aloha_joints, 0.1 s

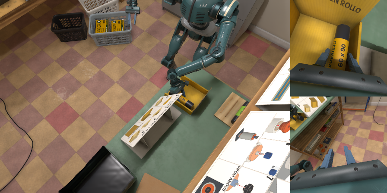R joints 83 128 -103 129 -55 31 -56, 309 -418 947, 70 38 -61, 47 -88 -1, 33. L joints 83 18 -108 61 -118 88 138, 601 251 836, 16 57 -81, 99 -7 15, 56. Torso joints 374. Base. Camera 1169 415 2038, -32 -29 -90, -60 80 -4
[1.451, 0.321, -1.878, 1.062, -2.055, 1.543, 2.406, 0.51, 1.453, 2.226, -1.803, 2.244, -0.960, 0.544, -0.972, 0.30, 0.374, 0.000, 0.000, 0.000]

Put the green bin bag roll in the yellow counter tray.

[1.511, 0.348, -1.855, 1.116, -2.020, 1.613, 2.378, 0.51, 1.454, 2.227, -1.803, 2.244, -0.960, 0.544, -0.972, 0.30, 0.374, 0.000, 0.000, 0.000]
